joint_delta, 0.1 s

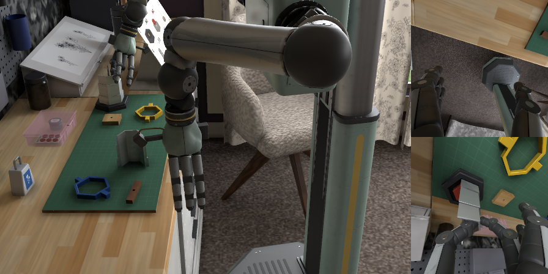R joints 109 88 -118 101 -55 6 -6, 517 -495 133, 40 22 -89, -35 93 7, 0, tips 0 -9 144, 23 78 145, 0 6 146, -23 79 145. L joints 137 69 -131 133 -83 14 -120, 379 340 215, 0 0 -100, 0 -100 0, 126, tips 0 76 145, 23 -74 147, 0 -74 147, -23 -74 147. Torso joints 683. Base. Camera 470 1270 841, -13 -86 -49, -99 17 -3

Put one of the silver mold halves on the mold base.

R498500499500503499499500t500519490i500500500m500473483r500500500 B500500500
